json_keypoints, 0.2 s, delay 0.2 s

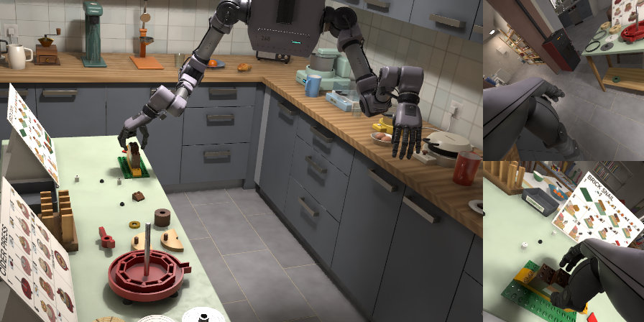R 363 -497 939, 0 0 -100, 48 -88 0, 49, tips 15 15 124, 23 79 125, 5 79 125, -12 41 61, -28 39 55. L 593 425 1179, 0 0 -100, -100 0 0, 96, tips 15 12 123, 26 -105 124, 5 -106 125, -16 -106 122, -40 -102 103. Base. Camera 2134 123 1730, -91 -10 -40, -16 98 10
{"right": {"points": [363.3, -496.9, 1059.3, 346.3, -466.8, 939.3, 379.7, -527.6, 939.4], "thumb": [14.6, 14.8, 123.9], "index": [23.4, 79.2, 125.0], "middle": [5.0, 79.2, 124.9], "ring": [-11.5, 41.3, 60.6], "little": [-27.5, 39.4, 54.5]}, "left": {"points": [592.7, 424.7, 1298.9, 534.7, 424.8, 1178.9, 650.7, 424.8, 1178.9], "thumb": [15.0, 12.0, 123.1], "index": [25.9, -105.4, 124.4], "middle": [5.0, -106.2, 125.3], "ring": [-16.1, -106.3, 121.7], "little": [-39.7, -102.0, 103.2]}, "base": [0.0, 0.0, 0.000]}

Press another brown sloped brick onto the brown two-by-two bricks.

{"right": {"points": [405.5, -478.8, 1087.6, 385.6, -450.9, 967.5, 425.1, -507.5, 967.6], "thumb": [14.8, 14.8, 124.0], "index": [23.7, 79.0, 124.9], "middle": [5.0, 78.7, 124.8], "ring": [-11.5, 40.3, 65.5], "little": [-27.4, 38.0, 59.7]}, "left": {"points": [592.7, 424.6, 1298.7, 534.7, 424.6, 1178.7, 650.7, 424.6, 1178.7]}, "base": [0.0, -0.1, 0.000]}
